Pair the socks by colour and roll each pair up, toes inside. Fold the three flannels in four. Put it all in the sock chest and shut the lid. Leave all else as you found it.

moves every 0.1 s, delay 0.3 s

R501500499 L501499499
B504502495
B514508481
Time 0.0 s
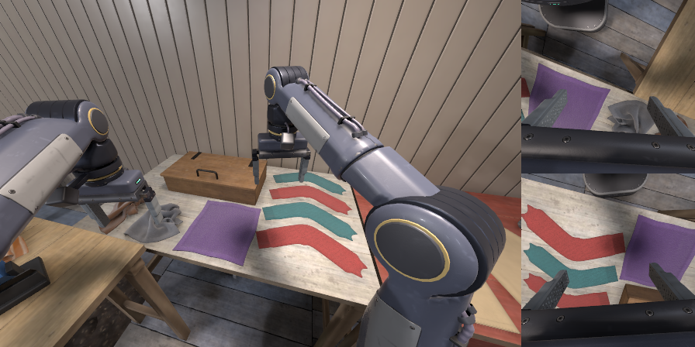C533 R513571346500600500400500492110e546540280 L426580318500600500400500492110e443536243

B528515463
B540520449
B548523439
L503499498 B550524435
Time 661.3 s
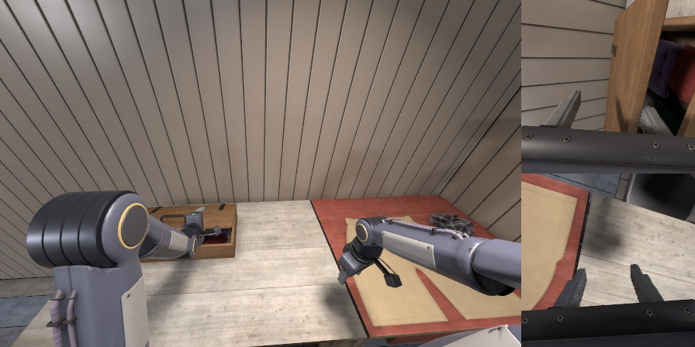C533 R572650321500600500409500459059e580542260 L439643377493547588503589454073e447547288

L500510492501500500500
L500506494
L500504496
L500501497
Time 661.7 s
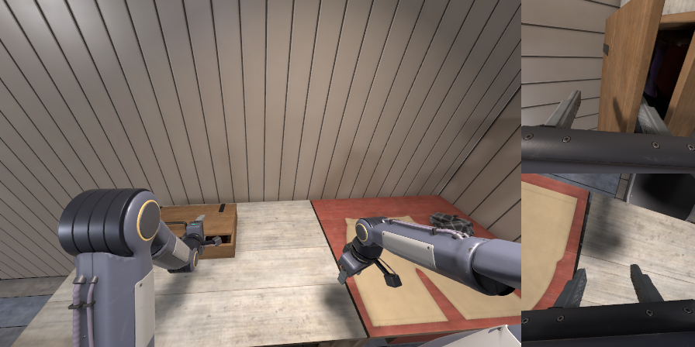C533 R572650321500600500409500459059e580542260 L439650372493544589503590456073e448550294

hold
hold
L500499499
hold
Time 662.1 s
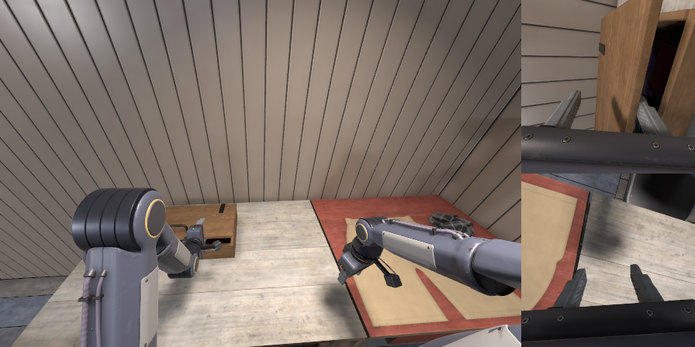C533 R572650321500600500409500459059e580542260 L439652371493544590503590456073e448551296

L500501498
L500503496
L500506494
L500509493
L500510493
L499510493
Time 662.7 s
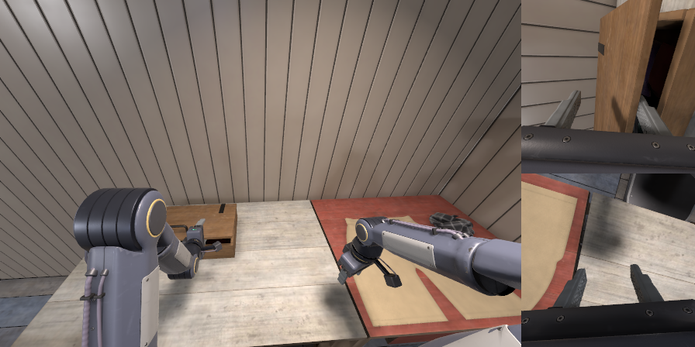C533 R572650321500600500409500459059e580542260 L440653371493544590503590457073e448552297

L500509494e503508510
L500508495e504508509
L500508496e503508509
L500507497e501508508
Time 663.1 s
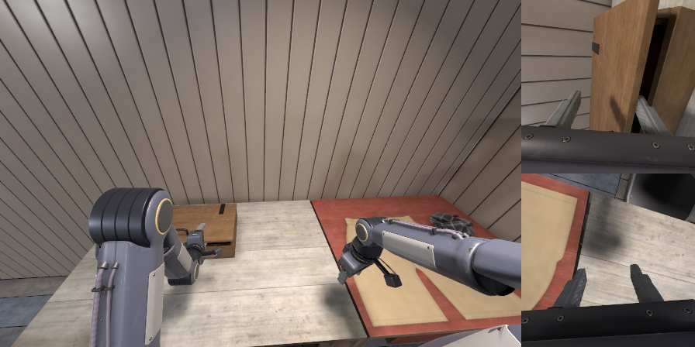C533 R572650321500600500409500459059e580542260 L440657368493544590503590456073e449555300

L500507498e501507507
L500506499e501507506
L500505499e501506505
L500504499e501505505
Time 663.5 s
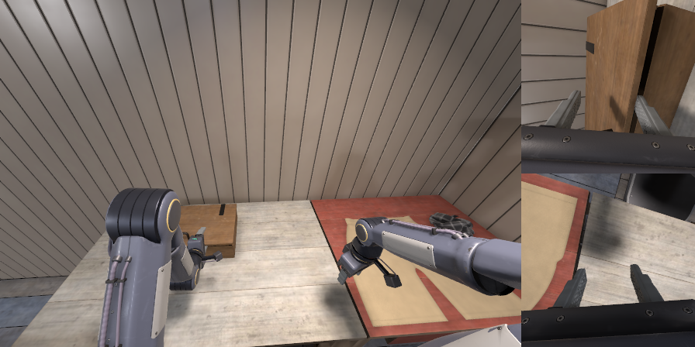C533 R572650321500600500409500459059e580542261 L440662367493544590503590456073e450558304

L499503499e501505505
L499503498e501505504
L500503498
L500503498
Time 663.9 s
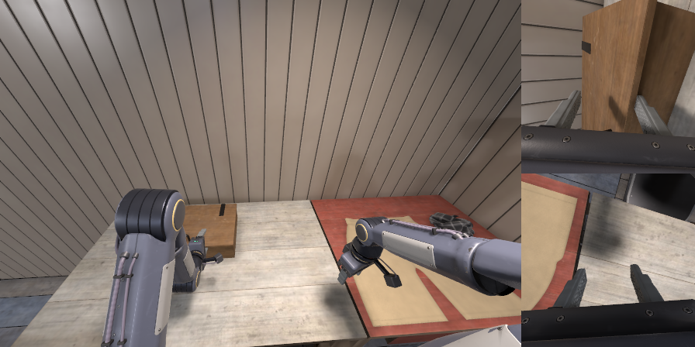C533 R572650321500600500409500459059e580542261 L440664367493544590503590456073e451561307

L500502499
L499502499
L499502498
L500502497
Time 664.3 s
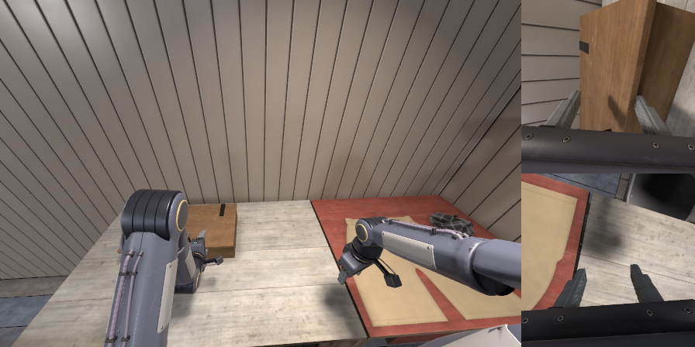C533 R572650321500600500409500459059e580542261 L440666366493544590503590456073e451562308

L500502497500501500500
hold
hold
hold
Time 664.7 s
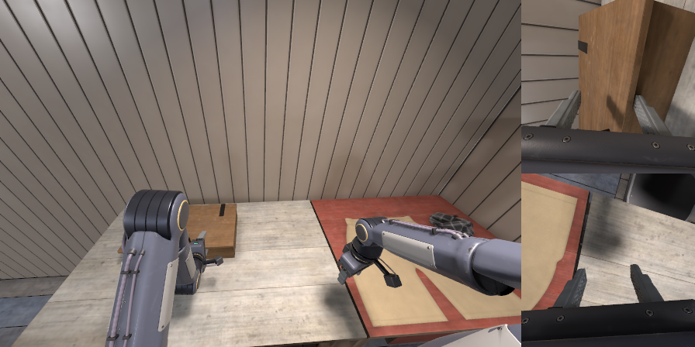C533 R572650321500600500409500459059e580542261 L440667366493544590503590457072e451563309

L500498496
L500496491
L501493486
L501491483
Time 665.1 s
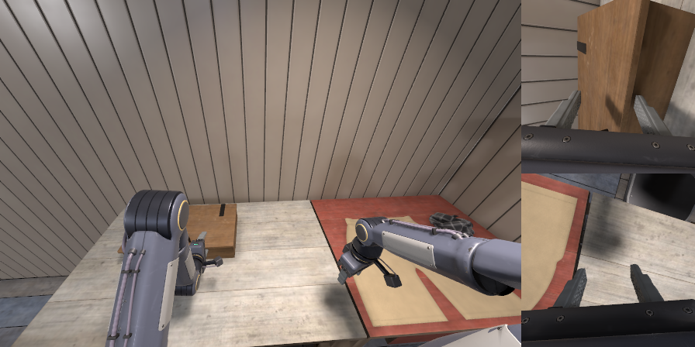C533 R572650321500600500409500459059e580542261 L440667366494544590503590456072e451564310

L501491482
L500492481498501501500e500488488
L498493482493503503500e497480479
L496494482488505505500e492474470
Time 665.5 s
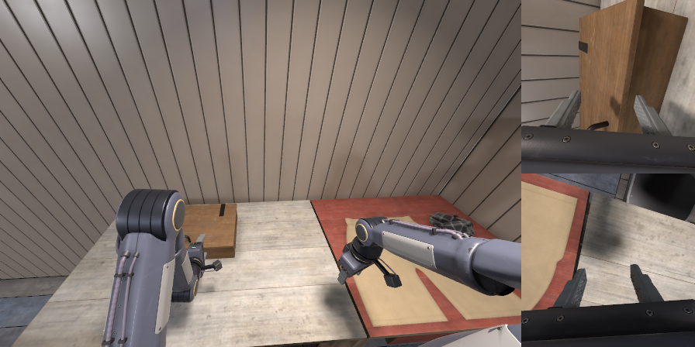C533 R572650321500600500409500459059e580542261 L440664360494544590503590456072e450561307

L491496482485506505500e486473466
L488496482484506506500e483475464
L484497482484506506500e481479464
L482496481484506506500
